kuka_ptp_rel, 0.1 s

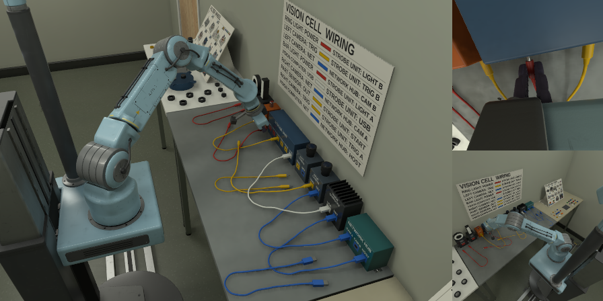R joints -48 58 -31 84 24 29 1, 650 298 38, 39 -1 -92, 0 -100 1, 10. Torso joints 512. Base. Camera 164 -847 863, 22 76 -61, 96 -29 -1

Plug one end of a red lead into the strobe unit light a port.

PTP_REL {A1 -0.04, A2 0.04, A3 -0.04, A4 -0.06, A5 -0.02, A6 0.05, A7 0.05}
GRIP(0.0)
